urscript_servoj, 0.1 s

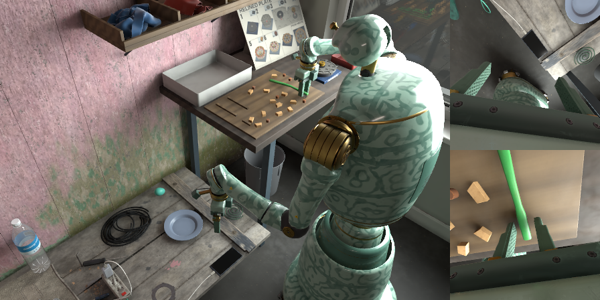R joints 75 70 -66 118 117 -112 89, 444 -338 851, 0 0 -100, -12 -99 0, 32. L joints 14 6 4 102 54 -131 73, 422 292 630, 0 0 -100, 47 -88 0, 110. Torso joints 230. Base. Camera -139 991 1746, 46 -60 -66, -80 -61 0
servoj([1.3062, 1.2207, -1.1589, 2.0587, 2.0401, -1.9506, 1.5553]) # right
rq_move(181) # right
servoj([0.2463, 0.1051, 0.0664, 1.7863, 0.9376, -2.2859, 1.2766]) # left
rq_move(0) # left
set_torso([0.230])
set_base([0.000, 0.000, 0.0000])

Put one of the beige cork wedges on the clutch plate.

servoj([1.3456, 1.2238, -1.1571, 2.0671, 2.0929, -1.9927, 1.5838]) # right
set_base([0.000, 0.000, 0.0001])
